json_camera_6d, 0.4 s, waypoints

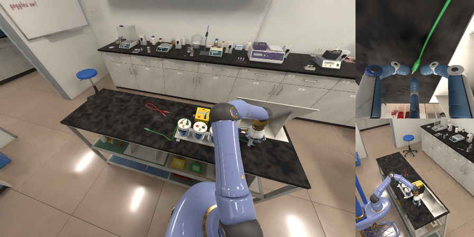R 482 152 777, 19 69 70, 67 -61 42, 25, tips 0 -21 132, 18 11 133, -18 10 133. Base. Head 15 47. Camera 704, 0 -68 -73
{"arm": {"position": [0.482, 0.152, 0.777], "rotation": [-0.716, -0.387, 0.581, 0.670, -0.612, 0.419], "gripper": 0.025, "thumb": [0.000, -0.021, 0.132], "index": [0.018, 0.011, 0.133], "middle": [-0.018, 0.010, 0.133]}, "base": [0.000, 0.000, 0.000], "head": [0.260, 0.821]}

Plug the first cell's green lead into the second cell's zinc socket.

{"arm": {"position": [0.476, 0.146, 0.773], "rotation": [-0.939, 0.103, 0.328, 0.165, -0.701, 0.694], "gripper": 0.026, "thumb": [0.000, -0.021, 0.132], "index": [0.018, 0.011, 0.133], "middle": [-0.018, 0.010, 0.132]}, "base": [0.000, 0.000, 0.000], "head": [0.259, 0.821]}
